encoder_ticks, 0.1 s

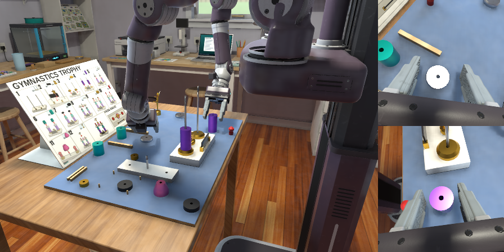R joints 35 59 40 93 67 39 -16, 282 -184 73, 0 71 -71, 100 0 0, 54. L joints -10 67 35 65 107 40 17, 495 -26 58, 24 -67 -71, -94 -33 0, 68. Torso joints 807. Base. Camera 40 790 471, 30 -86 -40, -94 -33 0
2443,2715,2504,3107,2812,2495,1870,54,1937,2811,2449,2790,3264,2505,2238,68,807,0,0,2048

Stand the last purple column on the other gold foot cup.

2444,2715,2503,3107,2811,2495,1871,14,1937,2811,2449,2790,3263,2505,2238,68,807,0,0,2048
